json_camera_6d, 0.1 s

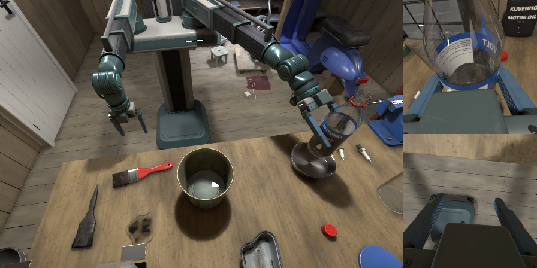R -269 -9 732, 3 60 80, -99 12 -5, 80. L 386 9 522, 46 88 -14, -89 44 -16, 71. Camera 1514, -3 -60 -80
{"right": {"position": [-0.269, -0.009, 0.732], "rotation": [0.128, 0.791, -0.598, -0.991, 0.121, -0.051], "gripper": 0.080}, "left": {"position": [0.386, 0.009, 0.522], "rotation": [0.076, -0.195, -0.978, -0.886, 0.437, -0.156], "gripper": 0.071}}

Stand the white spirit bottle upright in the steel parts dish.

{"right": {"position": [-0.269, -0.009, 0.732], "rotation": [0.128, 0.791, -0.599, -0.991, 0.122, -0.051], "gripper": 0.080}, "left": {"position": [0.398, 0.003, 0.525], "rotation": [0.144, -0.227, -0.963, -0.876, 0.423, -0.231], "gripper": 0.061}}
